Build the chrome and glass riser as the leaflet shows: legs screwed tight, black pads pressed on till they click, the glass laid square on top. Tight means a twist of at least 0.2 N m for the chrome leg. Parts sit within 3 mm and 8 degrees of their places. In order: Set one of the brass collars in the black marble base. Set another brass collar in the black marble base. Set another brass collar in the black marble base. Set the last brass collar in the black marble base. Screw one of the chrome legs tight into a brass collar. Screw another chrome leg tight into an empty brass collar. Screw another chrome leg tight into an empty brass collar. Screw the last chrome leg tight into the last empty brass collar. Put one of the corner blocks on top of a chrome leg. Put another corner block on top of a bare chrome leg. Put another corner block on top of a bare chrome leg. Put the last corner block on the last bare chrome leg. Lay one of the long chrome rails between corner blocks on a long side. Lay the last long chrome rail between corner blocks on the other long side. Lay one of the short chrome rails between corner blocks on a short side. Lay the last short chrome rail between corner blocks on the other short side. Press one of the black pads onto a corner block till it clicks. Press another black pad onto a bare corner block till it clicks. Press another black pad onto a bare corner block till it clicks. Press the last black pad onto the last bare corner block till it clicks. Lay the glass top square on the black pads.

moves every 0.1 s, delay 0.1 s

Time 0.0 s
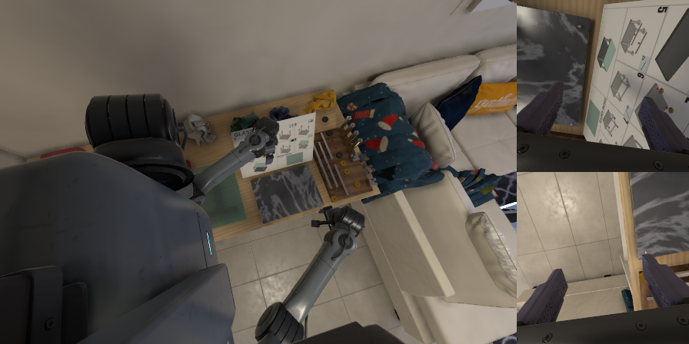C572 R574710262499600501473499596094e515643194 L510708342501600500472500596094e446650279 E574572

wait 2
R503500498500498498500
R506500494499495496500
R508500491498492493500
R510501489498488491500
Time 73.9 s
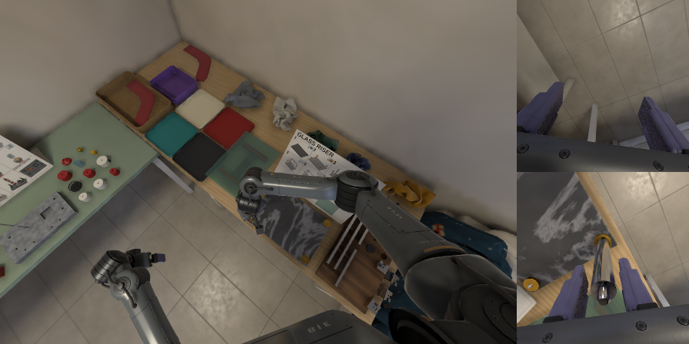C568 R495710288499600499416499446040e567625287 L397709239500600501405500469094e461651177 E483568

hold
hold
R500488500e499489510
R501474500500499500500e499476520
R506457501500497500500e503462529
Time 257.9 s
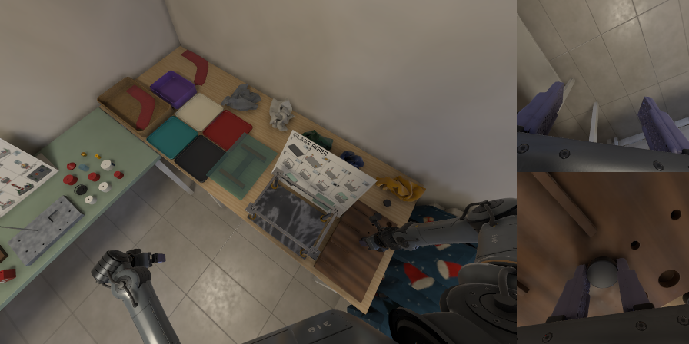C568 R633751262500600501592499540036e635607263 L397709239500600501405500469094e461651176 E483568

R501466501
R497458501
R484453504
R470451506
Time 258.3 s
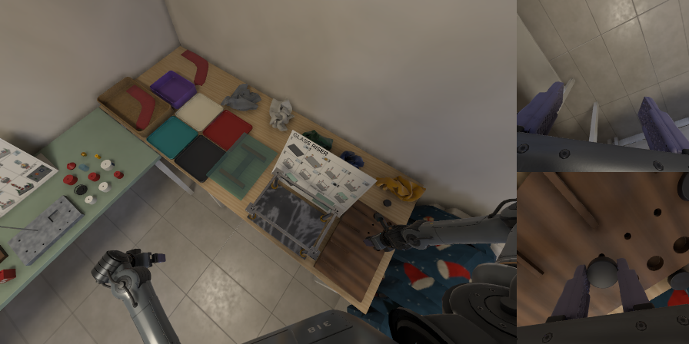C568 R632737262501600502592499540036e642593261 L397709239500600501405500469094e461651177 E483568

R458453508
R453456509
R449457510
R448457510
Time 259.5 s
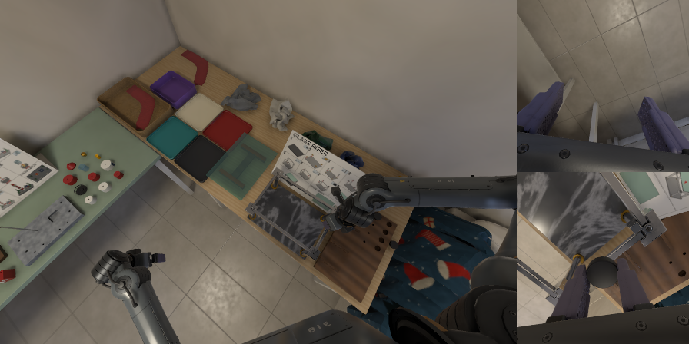C568 R568689276500600501592499540036e634586277 L397709239500600501405500469094e461651176 E483568

R436500515
R436500514e435515536
R437500513e433504533
R439501513e434500526
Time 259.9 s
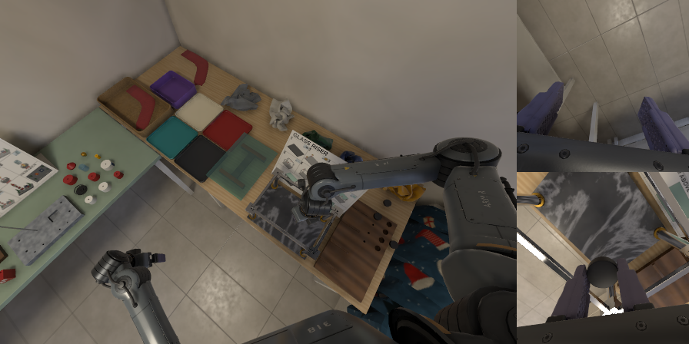C568 R536689283501600501592499540036e600596299 L397709239500600501405500469094e461651176 E483568

R437504514e432496520
R436506513e432496513
R437506514e438501505
R443508512e446505499
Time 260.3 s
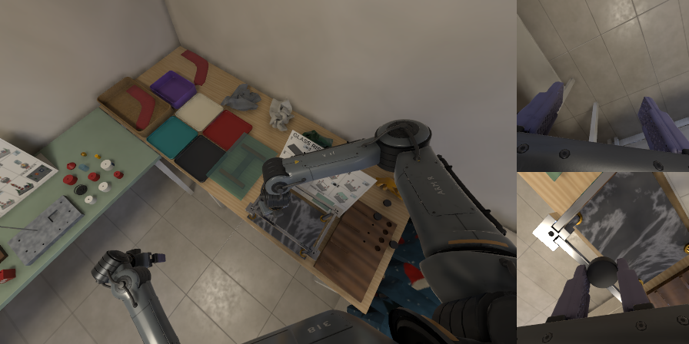C568 R512691288501600501592499539036e578595305 L397709239500600501405500469094e461651176 E483568

R464513508
R485517504
R498512501
hold
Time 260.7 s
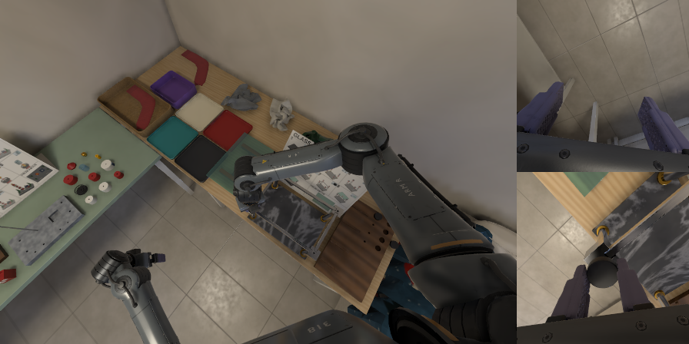C568 R495696292501600501592499540036e561598303 L397709239500600501405500469094e461651176 E483568

R500500500
hold
hold
hold
R501502500501500500500
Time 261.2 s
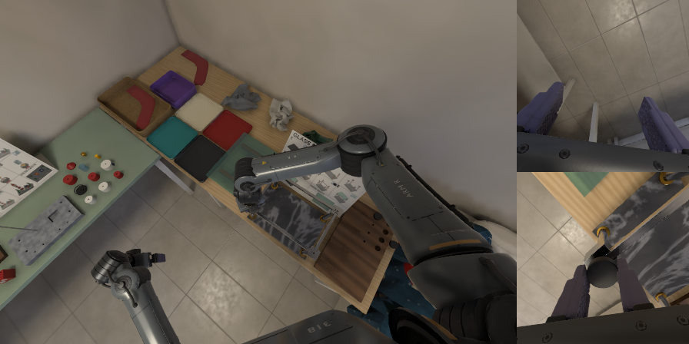C568 R495697292500600501592499540036e561598303 L397709239500600501405500469094e461651176 E483568

R501504500
R500505500
R500506500
R500506500
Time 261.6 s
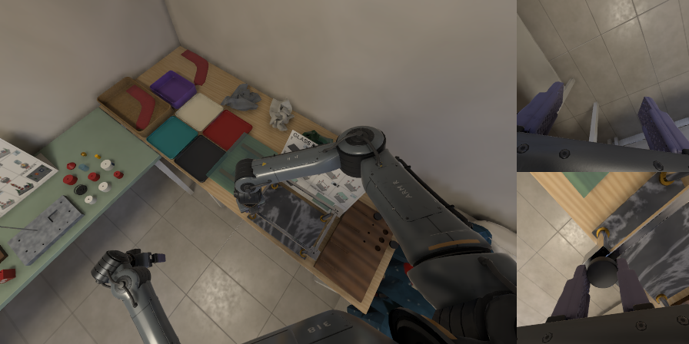C568 R495699292500600502592499539036e561599303 L397709239500600501405500469094e461651176 E483568

R501505500
R500503501
hold
hold
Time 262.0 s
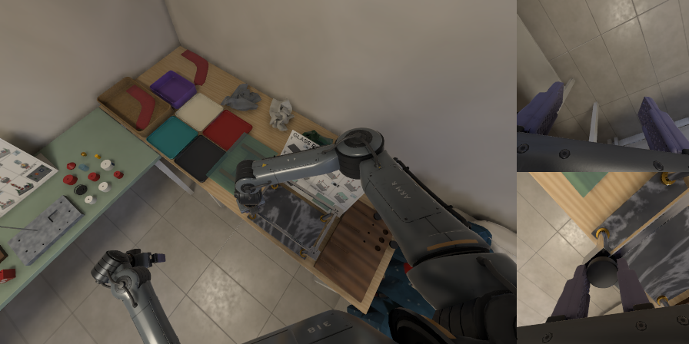C568 R495700292500600502592499540036e561600302 L397709239500600501405500469094e461651176 E483568

hold
R500501500
R500503500
R500504500
R500504500500500500516
R500503500
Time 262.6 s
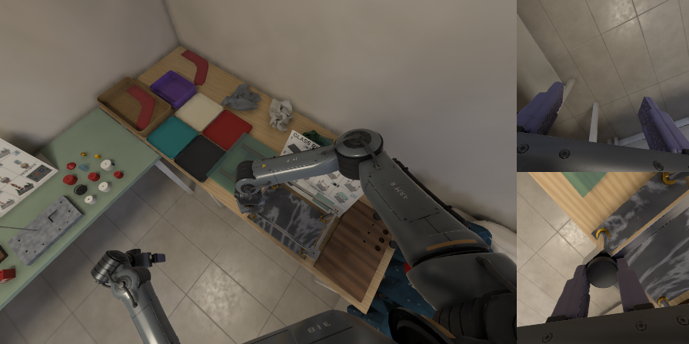C568 R495702292500600502592499539036e560601302 L397709239500600501405500469094e461651176 E483568

hold
hold
hold
hold
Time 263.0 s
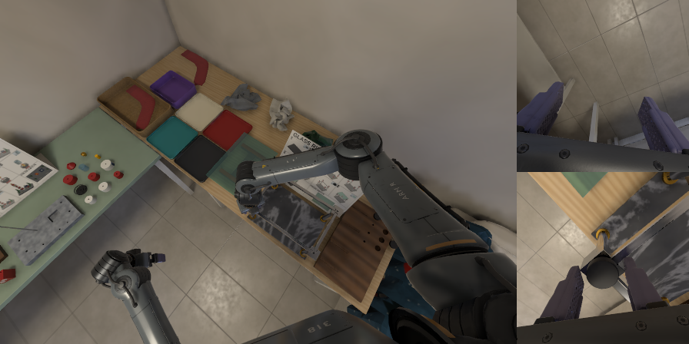C568 R495702292500600502592499539052e560601302 L397709239500600501405500469094e461651176 E483568

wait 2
R503488500500502500500
R510477498500505500505
R529479494500514500500
R548487488500523500500
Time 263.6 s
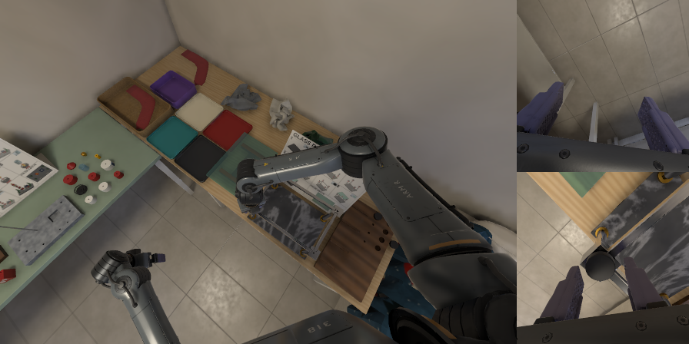C568 R499696292500600502594499534052e567598303 L397709239500600501405500469094e461651176 E483568

R560493485500526500500
R564496485500526500500
R566498486500526500500
R566500486499526500500e565492481
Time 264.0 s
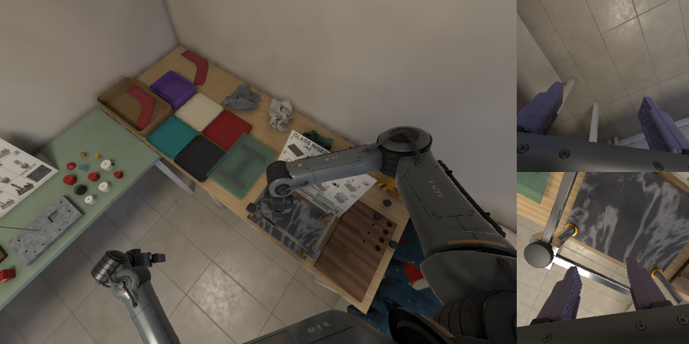C568 R521693286501600502600499500057e588598302 L397709239500600501405500469094e461651177 E483568

R564500488499526500500e563488476
R562500490500525500500e562486470
R562500490500525500500
R563499489499526500500
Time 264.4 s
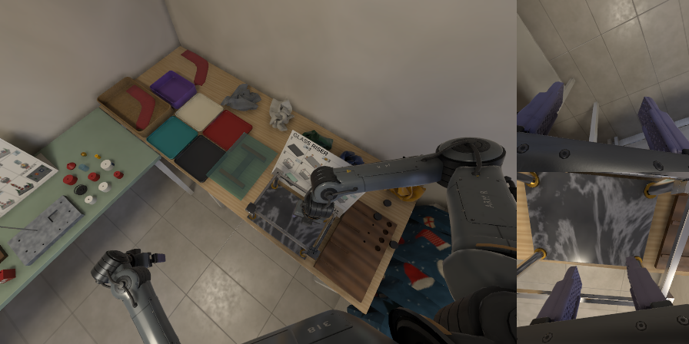C568 R553693281501600502590500457057e623592287 L397709239500600501405500469094e461651177 E483568

R565499488499526500500
R566500487500525500500
R566501486500525500500
R565501485500526500500
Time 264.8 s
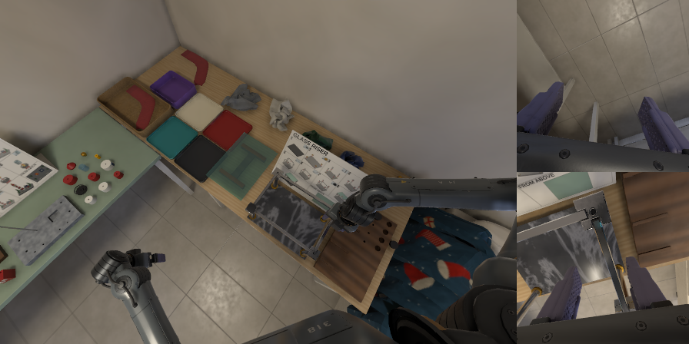C568 R578692276501600501570499429057e640583270 L397709239500600501405500469094e461651177 E483568

R565505487500526500500
R564510490500526500500
R562518490500527500500
R561525490500526500500
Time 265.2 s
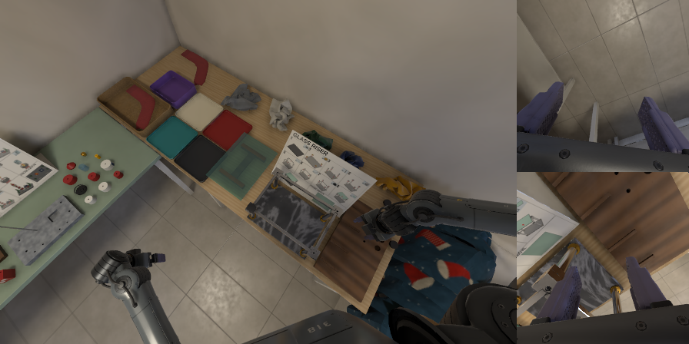C568 R610696270502600500532499405057e652568247 L397709239500600501405500469094e461651177 E483568

R557531490500526501500
R554535490501526500500
R552539489500525500500
R551540489500525500500
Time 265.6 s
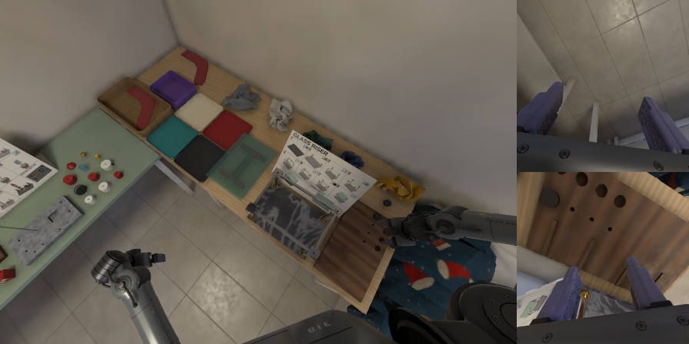C568 R632708266501600499497499400057e652569248 L397709239500600501405500469094e461651176 E483568

R551538489500526500500
R551535488500526500500
R549535489500525500500
R544536491500522499500
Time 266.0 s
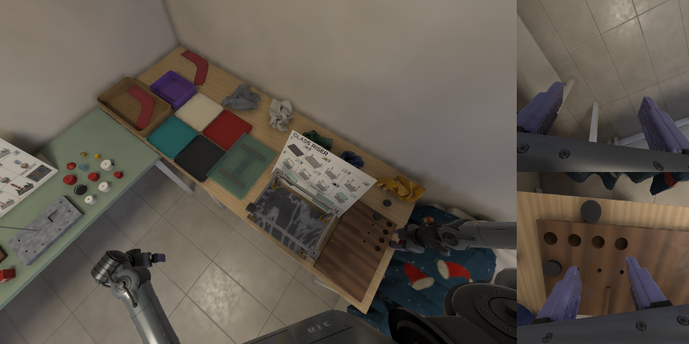C568 R655725261500600499459499409057e648582255 L397709239500600501405500469094e461651176 E483568

R528532495500514499500
R511525498
R503513500
R501504500
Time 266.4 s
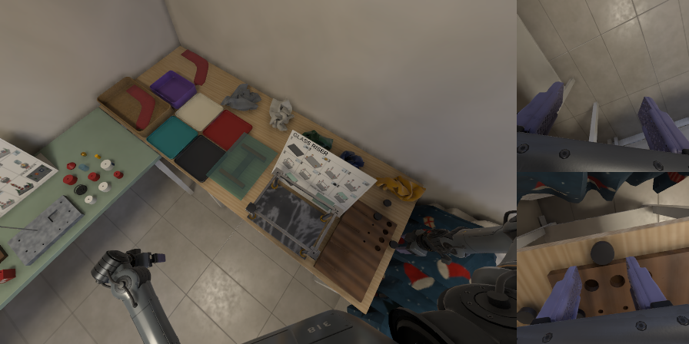C568 R667739259499600498440498420057e642599256 L397709239500600501405500469094e461651176 E483568

hold
hold
hold
hold
R501509500
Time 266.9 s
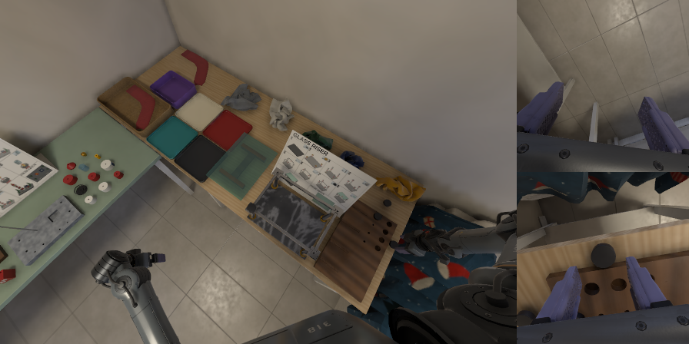C568 R667740258500600499440499420057e642600256 L397709239500600501405500469094e461651176 E483568

R501518500
R499523499
R501522499
R501518499
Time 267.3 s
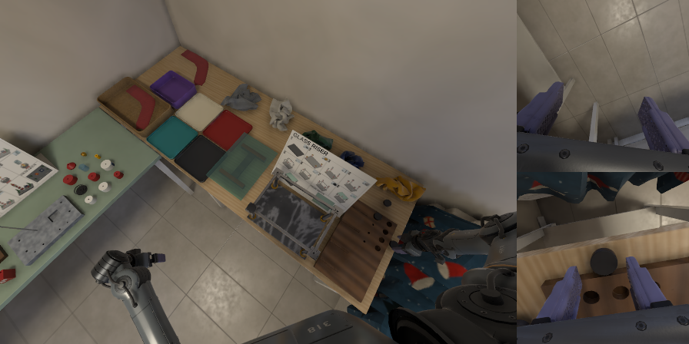C568 R668746259500600498440499420057e638608255 L397709239500600501405500469094e461651176 E483568

R500513500
R500506500
hold
R501500500
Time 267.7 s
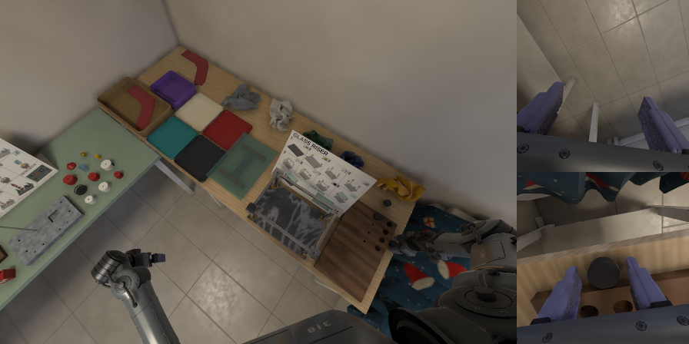C568 R668752258500600498440499420057e634615253 L397709239500600501405500469094e461651176 E483568

R500500500500500500469
R499501500
hold
hold
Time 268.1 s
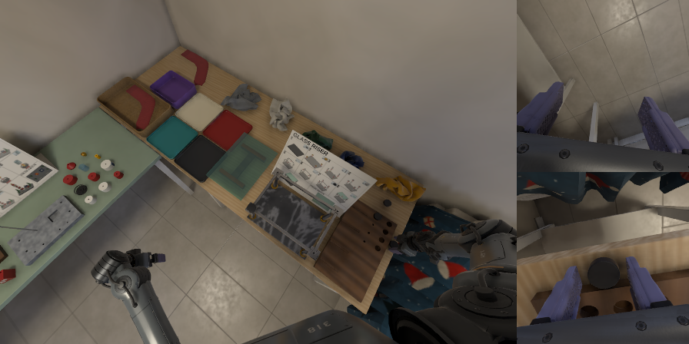C568 R668752258500600499440499420056e634615252 L397709239500600501405500469094e461651176 E483568

hold
hold
hold
hold
R500491499
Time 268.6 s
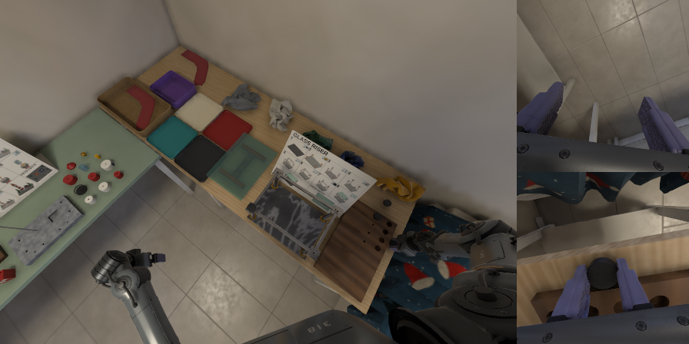C568 R668752258500600499440499420035e634615252 L397709239500600501405500469094e461651176 E483568

R500479499
R499467503500498500500
R493460507500497500500
R477458514500495500500
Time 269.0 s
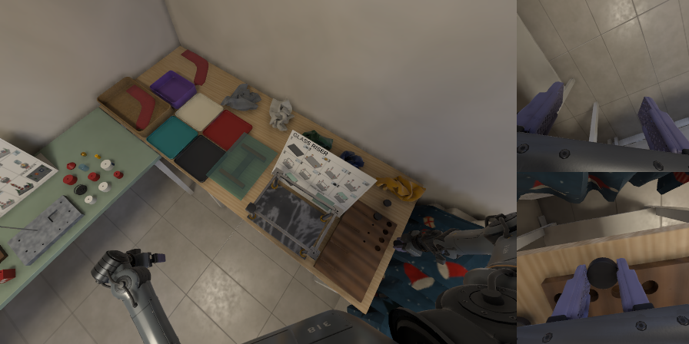C568 R667742259501600499442499419035e640605256 L397709239500600501405500469094e461651176 E483568

R462458520500493501500
R454458523500492501500
R452457524499491501500
R452458525499491501500
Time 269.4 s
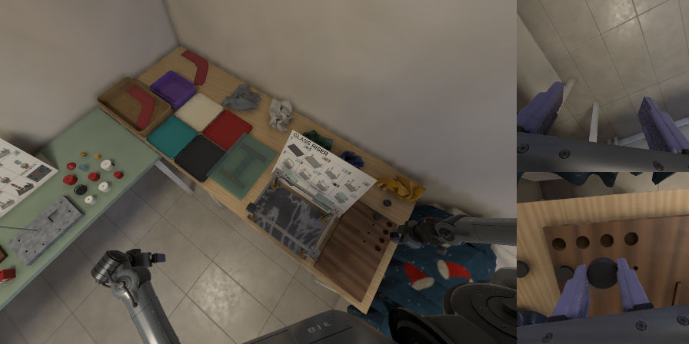C568 R651723267501600499451500413035e648582255 L397709239500600501405500469094e461651176 E483568

R452460526500492500500
R453461526500492500500
R453462526500492500500
R451466526499492500500
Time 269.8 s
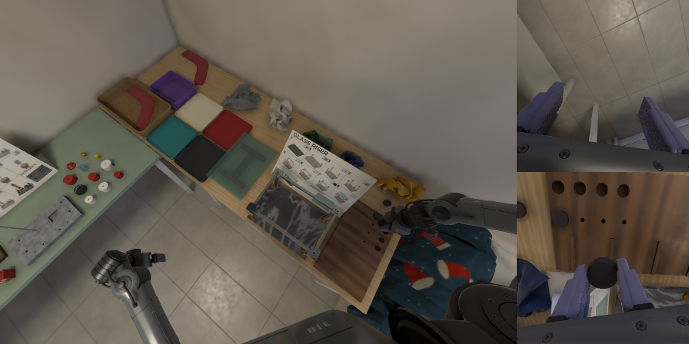C568 R630705278500600499462500407036e651571250 L397709239500600501405500469094e461651176 E483568

R448473525499491500500
R444483528500491500500
R441491532500492500500
R441496534499492500500e477525544
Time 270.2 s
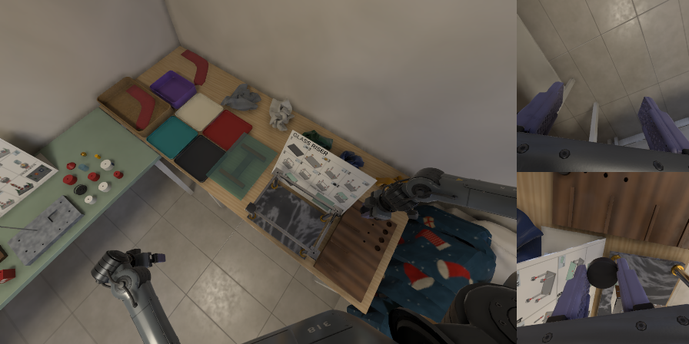C568 R607694290501600499475500403036e650572255 L397709239500600501405500469094e461651176 E483568

R441497534500492500500
R440496533500492500500
R440496530500492500500
R441497530500492500500
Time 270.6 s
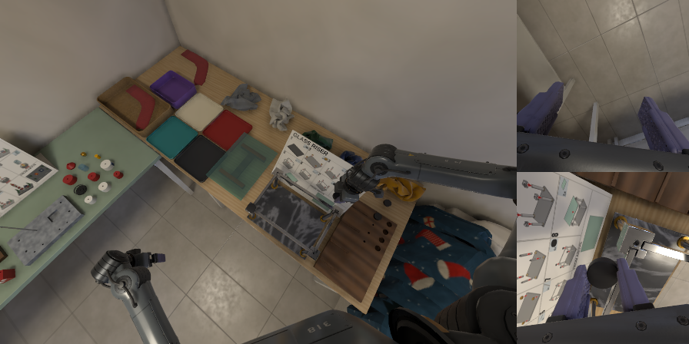C568 R580692304501600499487499401035e638583274 L397709239500600501405500469094e461651176 E483568

R443498529500492500500
R445499528500492500500
R445499529500492500500
R444500529500492500500e447507529
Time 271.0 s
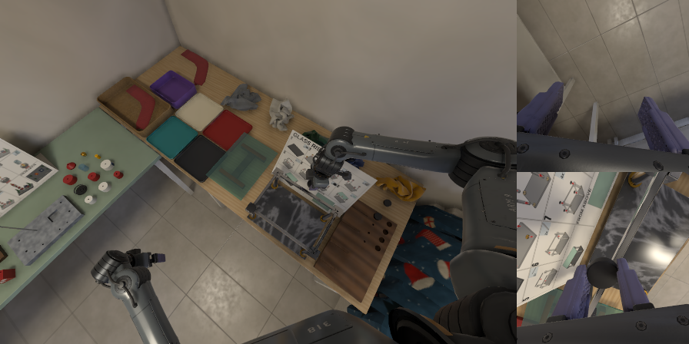C568 R555692317501600499499499400035e619590290 L397709239500600501405500469094e461651176 E483568

R443501529501492500500
R445501529501492500500
R450503527500492500500
R467511518500495500500
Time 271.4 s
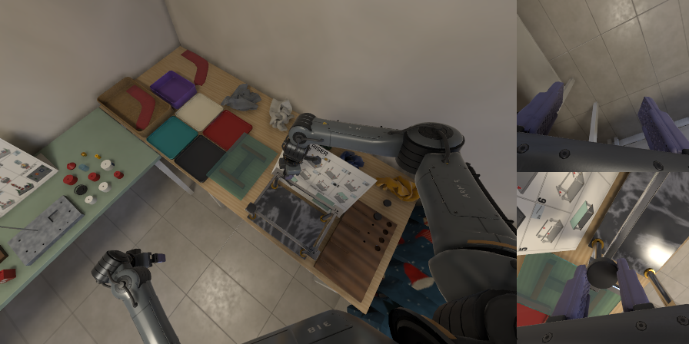C568 R531692330501600499512499401035e594594302 L397709239500600501405500469094e461651176 E483568

R485517507
R497513501
R500505500
hold
